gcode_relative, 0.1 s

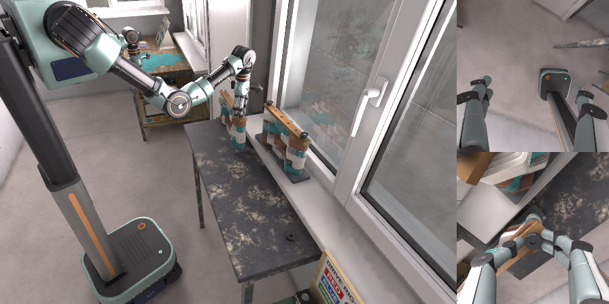R 581 -308 202, 0 0 -100, -89 -46 0, 27, tips 0 -23 145, 12 21 147, -12 22 147. L 424 327 174, 0 0 -100, 0 -100 0, 126, tips 0 75 145, 12 -74 147, -12 -74 147. Base. Camera -112 -1030 782, 51 59 -62, 76 -65 0

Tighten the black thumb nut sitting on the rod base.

T1 G91 G1 X0.0 Y0.0 Z0.0 A0.0 B0.0 C1.0 S27.1
